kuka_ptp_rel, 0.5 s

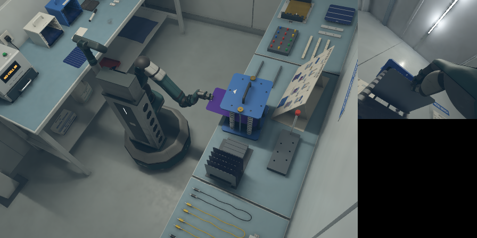R joints 95 11 131 -95 6, 33 -542 121, -2 -99 10, -8 10 99, 0, tips 14 42 124, 23 51 125, 6 53 125. Torso joints 237. Base. Camera -861 -1008 1564, 41 34 -85, 42 -89 -16

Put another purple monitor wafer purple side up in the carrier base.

PTP_REL {A1 -0.37, A2 2.73, A3 -6.43, A4 9.80, A5 0.37}
GRIP(0.3)
SET_index({index_x 1.0, index_y 1.1, index_z -0.5})
